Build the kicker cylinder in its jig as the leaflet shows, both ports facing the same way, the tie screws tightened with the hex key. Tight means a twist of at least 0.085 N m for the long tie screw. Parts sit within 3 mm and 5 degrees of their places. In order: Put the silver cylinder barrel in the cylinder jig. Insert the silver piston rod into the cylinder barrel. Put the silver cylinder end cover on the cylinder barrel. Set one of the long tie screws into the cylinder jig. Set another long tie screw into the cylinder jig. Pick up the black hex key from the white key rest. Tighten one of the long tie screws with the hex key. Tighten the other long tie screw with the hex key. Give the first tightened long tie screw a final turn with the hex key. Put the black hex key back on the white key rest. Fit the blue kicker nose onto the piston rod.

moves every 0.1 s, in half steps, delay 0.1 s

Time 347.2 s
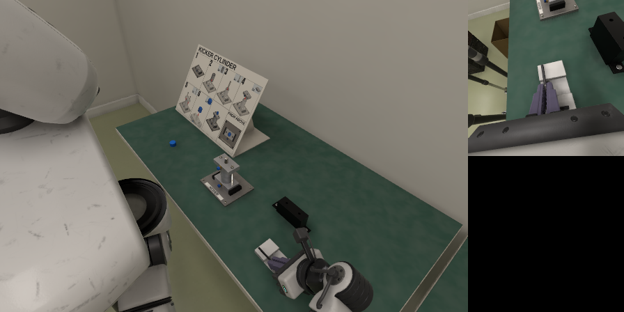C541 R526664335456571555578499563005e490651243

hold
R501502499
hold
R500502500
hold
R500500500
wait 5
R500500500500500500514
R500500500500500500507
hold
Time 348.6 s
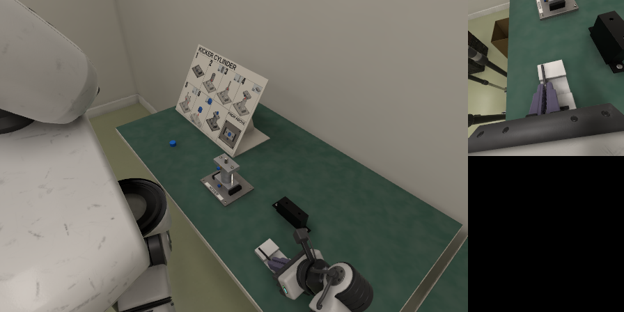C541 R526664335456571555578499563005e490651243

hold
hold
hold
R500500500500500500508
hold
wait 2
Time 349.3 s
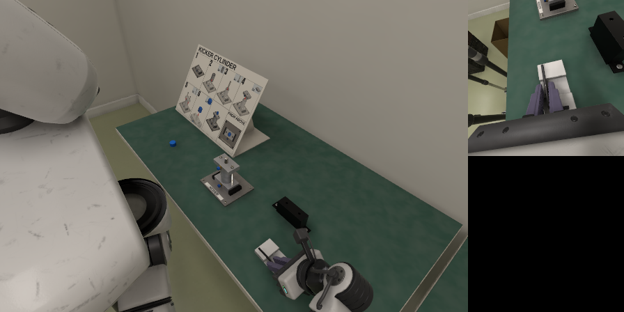C541 R526664335456571555578499563014e490651243

hold
hold
R500488500
R499472501
R499454501
R499442501
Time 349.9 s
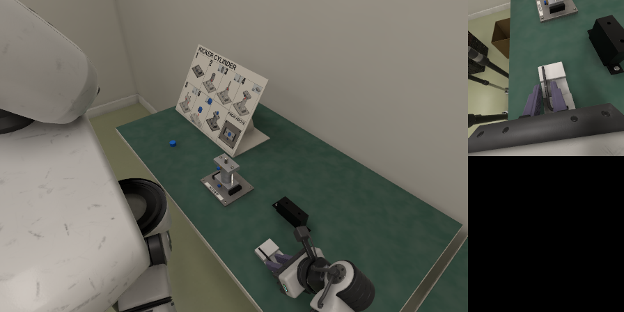C541 R526661335456571555578499563020e491650243

R491436505
R486434514499498499503
R477444525492494491500
R468454536483492483505
R461464546479492478500
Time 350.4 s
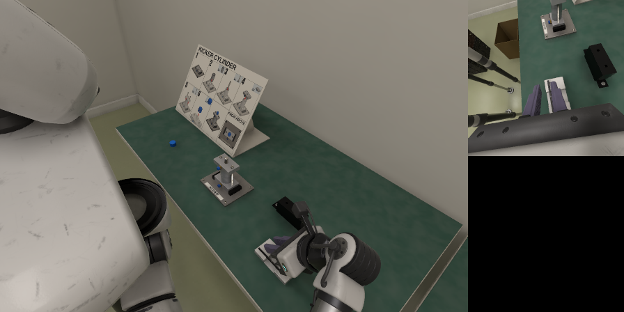C541 R523645338457574552577499564020e498639242

R458470551478490477500
R456474553478490477500
R455474554479490478505
R454474556481490477500e562392556
R456472556479490476500
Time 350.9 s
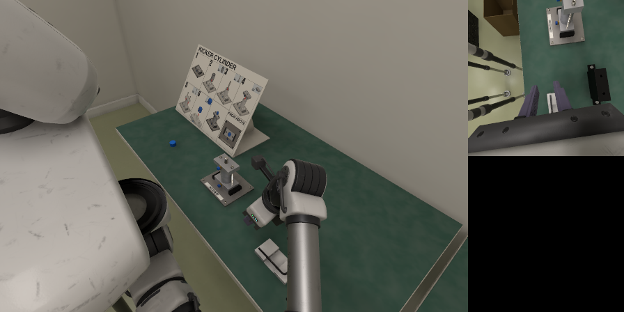C541 R511636352472591531570497571030e515615250

R456470556478490477500
R454470556479490478504
R454474556479490478500e540396614
R454476556479490478500e543422631
R454480558483488483500e548462642
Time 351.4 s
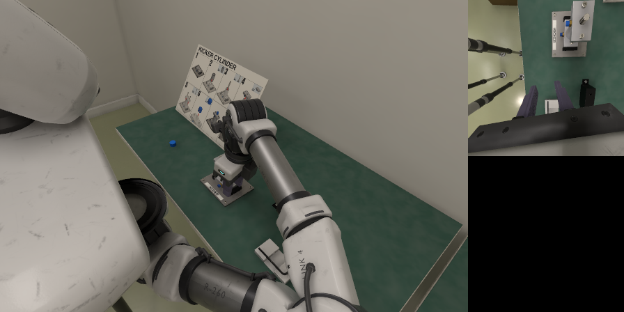C541 R499629367491599509562498578034e530583276

R453486564490486487504e544488641
R453492570496484496500e528494628
R453496573499482499500e523510625
R452500574500482500500e512510619
R449502577501482501505
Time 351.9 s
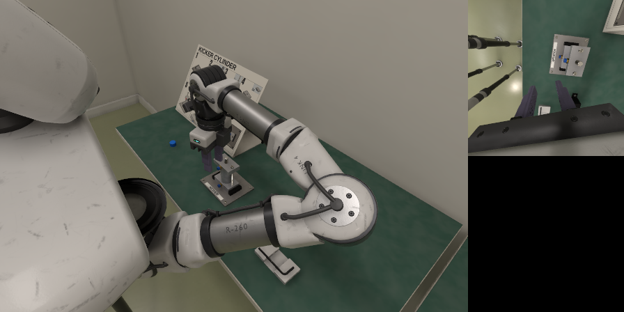C541 R486625385501600500551500586038e539578314

R450500575503480500500e491504609
R453498575501480499500e491520612
R453502575500482500500e481514604
R450504575501482501500
R450508573501484501500
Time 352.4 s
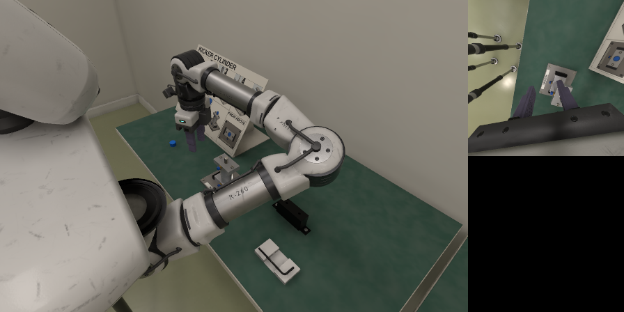C541 R473625406501600500535500594043e536580344

R452516574501488501503
R455522574501490499500
R457524571501490499500
R459528570501490501500
R460532571501492501500
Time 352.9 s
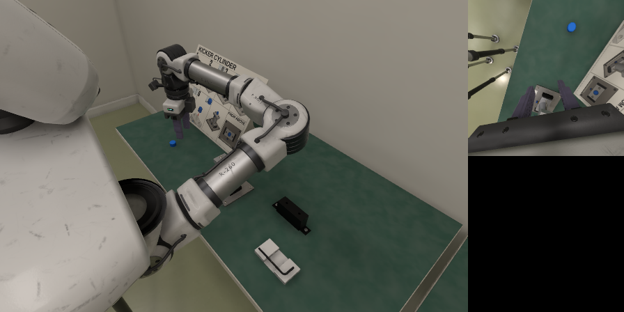C541 R460630426501600500523500597046e526581366

R460534574503492500500
R457532574503492500500
R457530574501492501500
R459530573500492500500
R465540559500492500500
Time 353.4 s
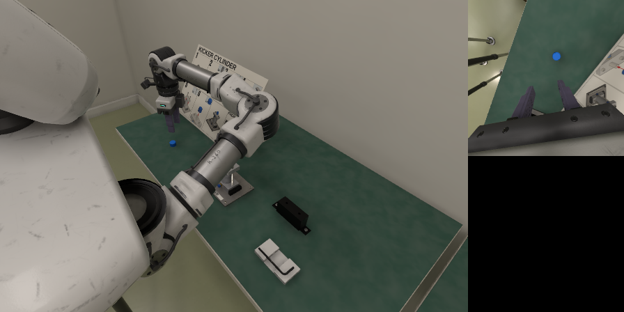C541 R448638446500600500515500599046e513586384

R472552543503494500500
R487556527
R497554511
R500544503
R500534497
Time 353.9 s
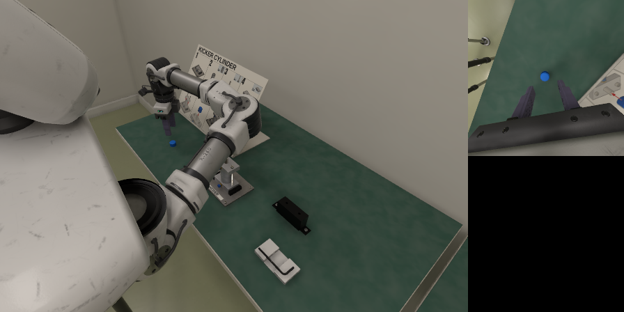C541 R442651456501600500511499599046e506593392

R501522499
R501512499
hold
R500502500
hold
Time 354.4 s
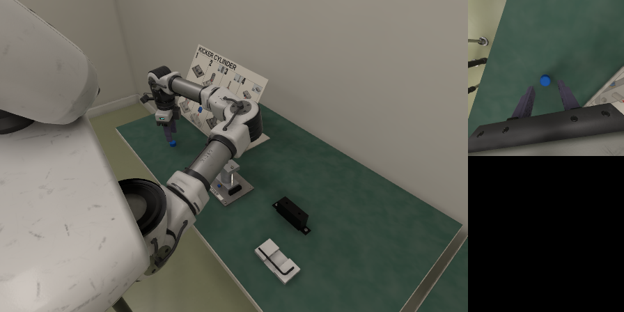C541 R442657456501600501511499599046e506596392

R499502499
R499500499
hold
hold
R500504500500500500497
R499508499500500500496
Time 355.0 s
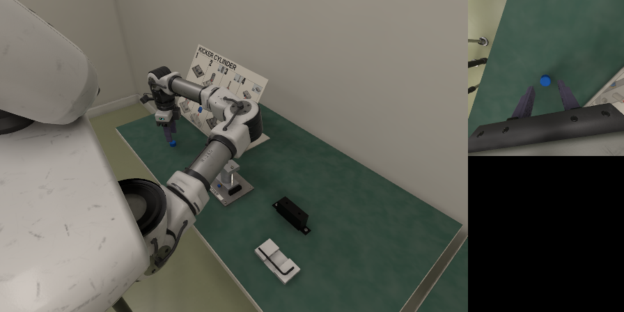C541 R442657456501600501511499599046e506596392

R500514497
R500518497500500500497
R500524500
R500526500
R499524499
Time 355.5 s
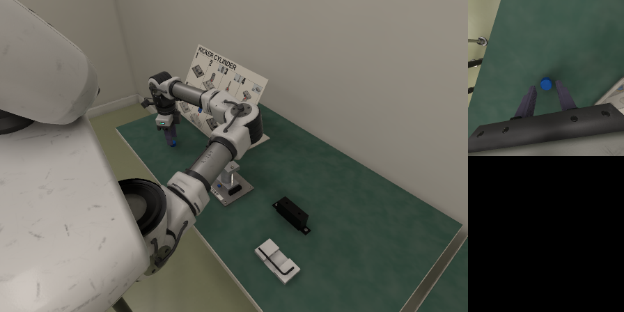C541 R442662455501600501511499599039e507598393

R499518499500500500497
R497512500
R499508501
R500504500
hold
